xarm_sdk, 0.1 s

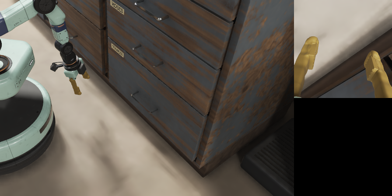R 296 194 196, 18 17 -97, 18 96 21, 74. Camera 632 -808 1132, -4 72 -70, 99 11 6
arm.set_servo_cartesian([295.8, 194.0, 195.5, 168.0, 8.0, 167.5])
arm.set_gripper_position(629)

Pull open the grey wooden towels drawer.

arm.set_servo_cartesian([340.9, 179.8, 201.5, 160.9, 10.7, 160.9])
arm.set_gripper_position(579)
